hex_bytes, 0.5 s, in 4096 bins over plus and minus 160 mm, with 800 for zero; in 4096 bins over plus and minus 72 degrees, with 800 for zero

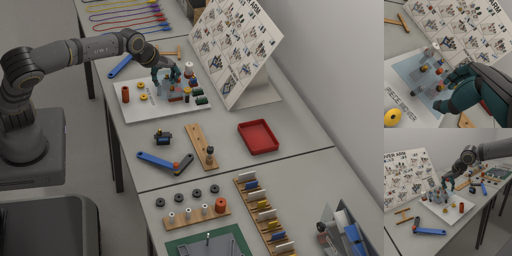R -48 1044 1249, 0 100 0, 91 0 42, 36, tips 13 15 105, 18 63 105, 3 63 105. Camera 1134, 3 71 71, 100 -4 0

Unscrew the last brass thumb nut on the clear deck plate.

78E8E281A803801A498CA800800800800800800800800800
